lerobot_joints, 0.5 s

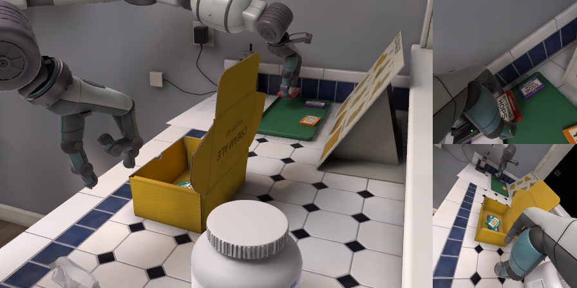R joints 96 47 -68 98 97 -63 -25, 738 -103 165, 3 8 -100, 33 94 8, 31, tips 21 22 154, 22 93 154, 9 54 93. L joints 115 60 -108 64 60 -82 101, 781 738 69, 0 1 -100, 1 -100 -1, 45, tips 21 -15 153, 21 -108 155, 9 -54 83. Torso joints 488. Base. Camera 1149 -580 474, -39 82 -41, 90 43 0
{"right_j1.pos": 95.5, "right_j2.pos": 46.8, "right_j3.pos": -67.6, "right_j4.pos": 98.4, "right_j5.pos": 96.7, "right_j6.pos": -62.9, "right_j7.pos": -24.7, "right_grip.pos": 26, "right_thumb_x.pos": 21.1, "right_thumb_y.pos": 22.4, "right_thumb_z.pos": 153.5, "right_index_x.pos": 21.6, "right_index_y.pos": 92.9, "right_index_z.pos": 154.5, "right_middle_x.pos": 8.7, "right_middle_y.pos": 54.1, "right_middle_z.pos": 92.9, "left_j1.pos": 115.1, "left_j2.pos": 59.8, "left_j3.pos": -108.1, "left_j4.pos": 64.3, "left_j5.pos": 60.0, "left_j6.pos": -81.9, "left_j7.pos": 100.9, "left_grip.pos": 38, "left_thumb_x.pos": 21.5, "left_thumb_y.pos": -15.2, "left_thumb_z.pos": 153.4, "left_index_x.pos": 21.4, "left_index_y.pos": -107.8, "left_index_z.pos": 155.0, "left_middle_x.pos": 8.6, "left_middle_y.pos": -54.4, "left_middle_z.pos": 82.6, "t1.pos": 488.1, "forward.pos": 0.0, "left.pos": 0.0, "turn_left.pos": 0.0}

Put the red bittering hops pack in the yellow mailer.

{"right_j1.pos": 95.7, "right_j2.pos": 46.8, "right_j3.pos": -67.6, "right_j4.pos": 98.3, "right_j5.pos": 96.7, "right_j6.pos": -63.0, "right_j7.pos": -24.6, "right_grip.pos": 26, "right_thumb_x.pos": 21.3, "right_thumb_y.pos": 22.4, "right_thumb_z.pos": 153.5, "right_index_x.pos": 21.4, "right_index_y.pos": 92.7, "right_index_z.pos": 154.5, "right_middle_x.pos": 8.7, "right_middle_y.pos": 54.2, "right_middle_z.pos": 93.1, "left_j1.pos": 121.0, "left_j2.pos": 61.2, "left_j3.pos": -107.4, "left_j4.pos": 81.8, "left_j5.pos": 59.3, "left_j6.pos": -88.8, "left_j7.pos": 103.2, "left_grip.pos": 26, "left_thumb_x.pos": 22.3, "left_thumb_y.pos": -28.5, "left_thumb_z.pos": 152.2, "left_index_x.pos": 22.3, "left_index_y.pos": -95.6, "left_index_z.pos": 154.9, "left_middle_x.pos": 8.6, "left_middle_y.pos": -55.4, "left_middle_z.pos": 78.8, "t1.pos": 487.0, "forward.pos": 0.1, "left.pos": 0.0, "turn_left.pos": 0.0}
